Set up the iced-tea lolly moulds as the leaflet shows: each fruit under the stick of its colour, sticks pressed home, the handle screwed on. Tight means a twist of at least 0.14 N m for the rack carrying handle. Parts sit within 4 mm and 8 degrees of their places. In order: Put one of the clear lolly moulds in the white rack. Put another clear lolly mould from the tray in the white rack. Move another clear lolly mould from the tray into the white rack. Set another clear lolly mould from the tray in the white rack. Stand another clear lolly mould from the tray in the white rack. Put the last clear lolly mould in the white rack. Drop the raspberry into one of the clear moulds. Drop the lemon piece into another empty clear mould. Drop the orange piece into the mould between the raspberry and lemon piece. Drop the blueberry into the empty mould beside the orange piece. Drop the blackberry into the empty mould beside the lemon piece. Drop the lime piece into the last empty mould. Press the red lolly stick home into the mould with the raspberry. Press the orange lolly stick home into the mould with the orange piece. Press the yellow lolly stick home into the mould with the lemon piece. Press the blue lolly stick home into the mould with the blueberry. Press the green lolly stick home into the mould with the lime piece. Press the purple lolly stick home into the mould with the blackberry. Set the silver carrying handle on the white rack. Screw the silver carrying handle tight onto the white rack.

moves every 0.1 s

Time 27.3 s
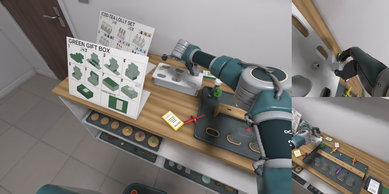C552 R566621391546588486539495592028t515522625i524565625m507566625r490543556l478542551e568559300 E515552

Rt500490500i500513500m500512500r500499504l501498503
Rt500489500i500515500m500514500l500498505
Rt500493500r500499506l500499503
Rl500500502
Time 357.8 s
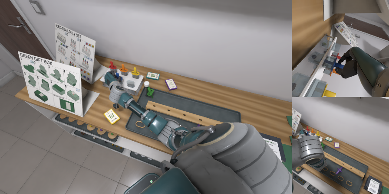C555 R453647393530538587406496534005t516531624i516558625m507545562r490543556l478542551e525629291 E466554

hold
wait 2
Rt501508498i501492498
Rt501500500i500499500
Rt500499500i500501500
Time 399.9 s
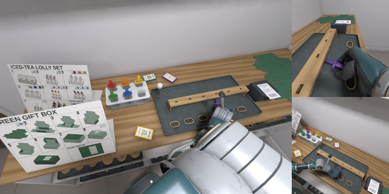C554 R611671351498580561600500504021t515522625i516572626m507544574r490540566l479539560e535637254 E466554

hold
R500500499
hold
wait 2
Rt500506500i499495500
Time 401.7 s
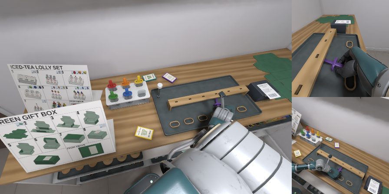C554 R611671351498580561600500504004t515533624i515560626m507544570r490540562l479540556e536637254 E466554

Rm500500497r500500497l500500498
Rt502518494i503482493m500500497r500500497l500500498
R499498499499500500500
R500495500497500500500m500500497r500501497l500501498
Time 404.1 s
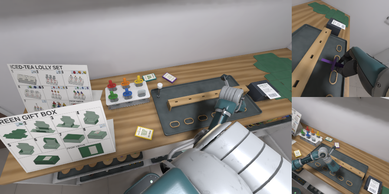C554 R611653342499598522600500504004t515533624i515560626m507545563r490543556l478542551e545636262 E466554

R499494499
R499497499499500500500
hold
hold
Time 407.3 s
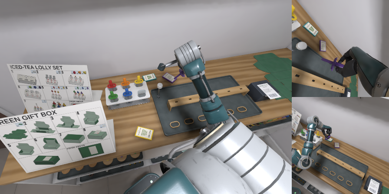C555 R547615373544590509484498599004t516533624i516560626m507545563r490543556l478542551e570618291 E466554

R475496496504483494500
R475498493505483493500
R476498492506483493500
R477498492506483493500
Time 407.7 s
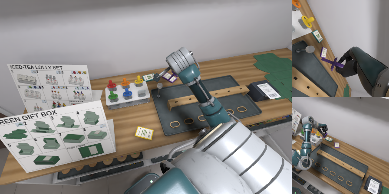C555 R537614372548584526460494591004t516533624i516560626m507545563r490543556l478542551e573617290 E466554

R479499491506483493500
R480499491506483494500
R480499492505483494500
R480499493505484493500
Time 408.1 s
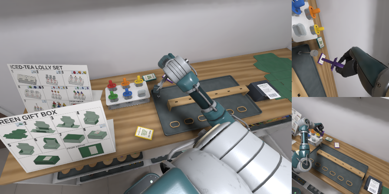C554 R528613370547576544438493578004t516533624i516560626m507545563r490543556l478542551e577616286 E466554

R479500493506484493500
R478500492506483493500
R478499492506483493500
R479499492505483493500
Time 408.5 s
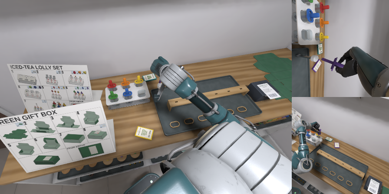C555 R519613368543567561421495561004t516533624i516560626m507545563r490543556l478542551e581613285 E466554

R479498492505483494500
R478499492505483494500
R479500493506483494500
R480502495506483495500
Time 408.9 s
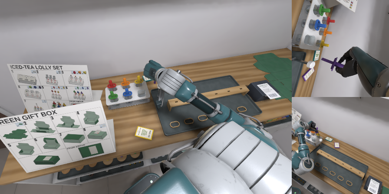C555 R510612366532558575408499540004t516533624i516560626m507545563r490543556l478542551e585609286 E466554

R483504495506482497500
R485507495506482499500
R487508496506482501500
R487509497506482501500
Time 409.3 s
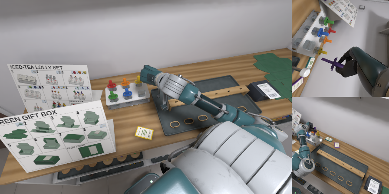C554 R503615366512551586401498515004t516533624i516560626m507545563r490543556l478542551e591604284 E466554

R487509498507482500500
R486511498507482500500
R486511497506482500500
R487512497506482500500t501517494
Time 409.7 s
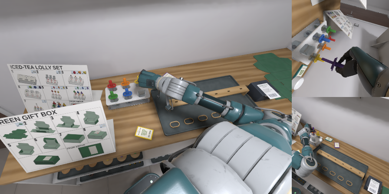C554 R497619365489542590401498489004t516533624i516560626m507545563r490543556l478542551e596596285 E466554

R488518499505485500500
R489523501503489501500
R491523501502494501500
R495520500501498500500
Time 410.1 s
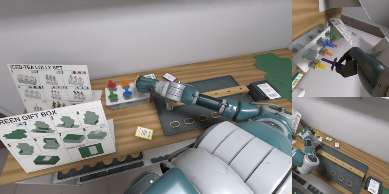C555 R492628366477538589403498475004t515533624i516560626m507545563r490543556l478542551e596593288 E466554

R497515499
R498510499
R499510499
R500513499
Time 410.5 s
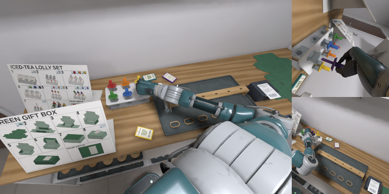C555 R492634366477538589403498476004t515533624i516560626m507545563r490543556l478542551e594597287 E466554

R500515499
R500514498
R500511498
R500508498
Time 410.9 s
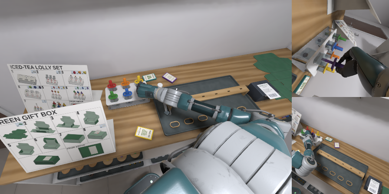C555 R492639366477538589403498476004t515533624i516560626m507545563r490543556l478542551e593600286 E466554

R500504498
hold
hold
hold
R499502499
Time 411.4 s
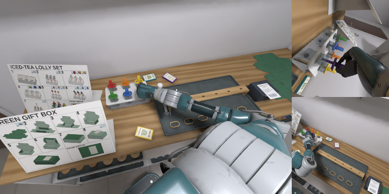C555 R492640366477538589403498476004t515533624i516560626m507545563r490543556l478542551e593601286 E466554

R499504500
R500506499
R500507499500501500500
R500508498
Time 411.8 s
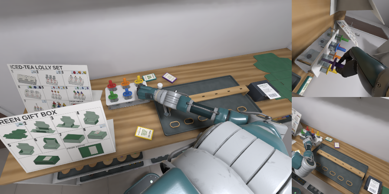C555 R492643366477538590403498476004t515533624i516560626m507545563r490543556l478542551e592602285 E466554

R500507498500501501500
R500506498
R500505499
R499502499
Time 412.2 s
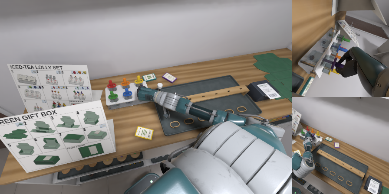C555 R492646366478538590403497477004t515533624i516560626m507545563r490543556l478542551e591604283 E466554

hold
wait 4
R499500499
R499501499
R499502499
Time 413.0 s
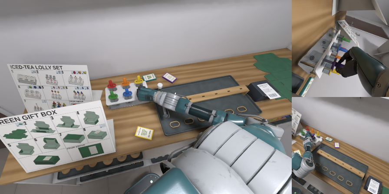C555 R492646366478538590403497477004t515533624i516560626m507545563r490543556l478542551e590605284 E466554

hold
R500501498
R501501498
R501502499
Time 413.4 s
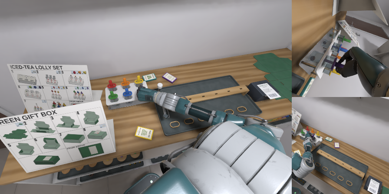C555 R492647366478538590403497477004t515533624i516560626m507545563r490543556l478542551e590605283 E466554

R500501499
hold
hold
hold
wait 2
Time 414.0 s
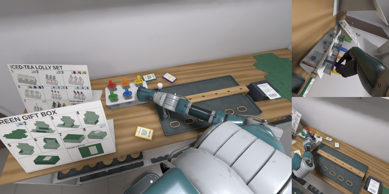C555 R492647366478538590403497477004t515533624i516560626m507545563r490543556l478542551e590605283 E466554

R500499498
hold
hold
hold
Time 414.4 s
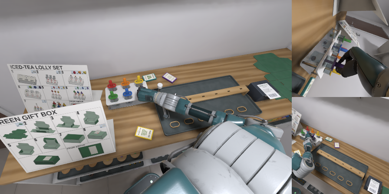C555 R492647366478538590403497477004t515533624i516560626m507545563r490543556l478542551e590605283 E466554

hold
R500500498
R499501498
R499502498
R500503499
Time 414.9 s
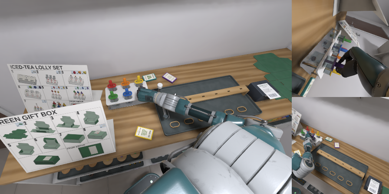C554 R492647366478538590403497477004t515533624i516560626m507545563r490543556l478542551e590606283 E466554

R500503499
R500503498
R500504498
hold
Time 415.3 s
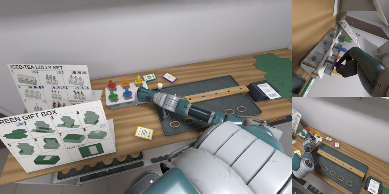C554 R492648366477538590403497477004t514533624i516560626m507545563r490543556l478542551e590606283 E466554

R500504498
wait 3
R500503499
R500502499
R500500498
R500498498
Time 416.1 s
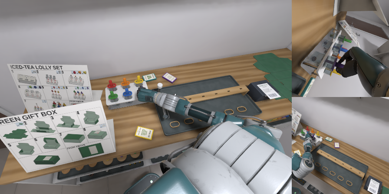C554 R492648366477538590403497477004t514533624i516560626m507545563r490543556l478542551e590606283 E466554

R500497499
R500495499
R500495499
hold
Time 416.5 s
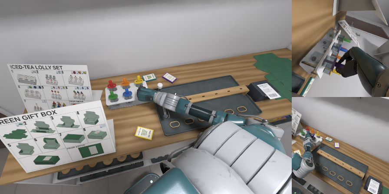C555 R492647366478538590403497477004t515533624i516560626m507545563r490543556l478542551e590605283 E466554

R499498499
hold
hold
hold
R500500498
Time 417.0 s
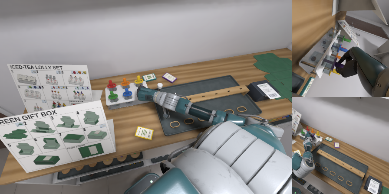C555 R492646366478538590403497477004t515533624i516560626m507545563r490543556l478542551e590605283 E466554

R500501498
R500501498
R499501498
R499502498
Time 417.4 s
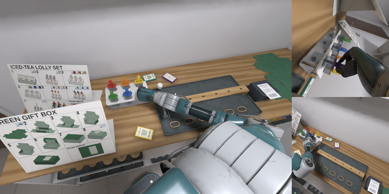C555 R492647366478538590403497477004t515533624i516560626m507545563r490543556l478542551e590605283 E466554

R499502499
R500501499
hold
hold
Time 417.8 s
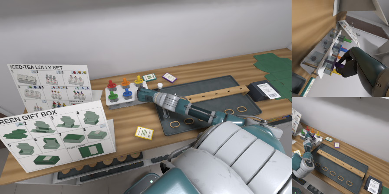C555 R492648366478538590403497477004t515533624i516560626m507545563r490543556l478542551e590605283 E466554

Rt502515495i503485494
Rt501506498i501494498
Rt500499500i500501500
Rt500499500
Rt500498500i500501500
Rt500498500i500502500
Rt500496500i499504500m500500501
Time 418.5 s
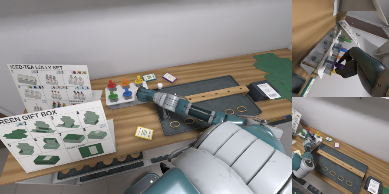C555 R492648366478538590403497477009t515530625i516563626m507545563r490543556l478542551e590605283 E466554

Rt500491500i499510500m500501503r500499502l501498503
Rm500499506r500498506l501498505
Rm500497506r500499504l500499504
Rm499498507r500499506l500500502
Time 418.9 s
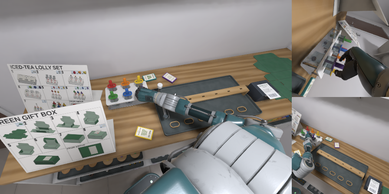C555 R492648366478538590403497477021t515522624i515572626m507543569r490541561l478540555e590605283 E466554

Rm499500505r500499505l500500502
Rm500500502
Rm500501502l500500502
Rr500500501l500500502
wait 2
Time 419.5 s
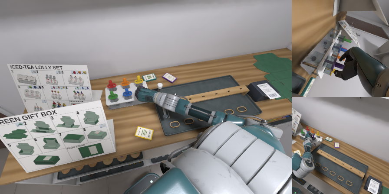C555 R492648366478538590403497477022t515521624i515573626m506544574r490540566l478540558e590605283 E466554

R502495491l501500501
R505490484
R506483480498501499500
R506478481495501498500
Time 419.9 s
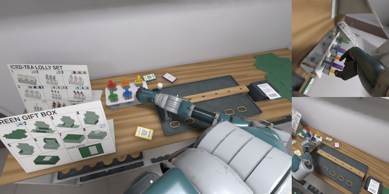C555 R494644361478539589403498477022t515521624i515573626m506544574r490540566l479539559e593603280 E466554

R506476489490500497500
R507476497486500496500
R507475502484500495500
R507476502484500495500
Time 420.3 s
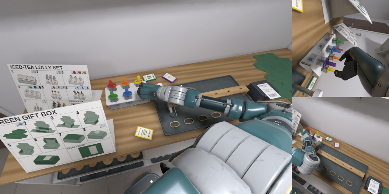C555 R497635358481556581403499478022t515521624i515573626m506544574r490540566l479540559e600585290 E466554

R507476503484500495500
R507478503485500495500e498433530
R505483504486500496500e495455519
R505490504486501497500e496478510
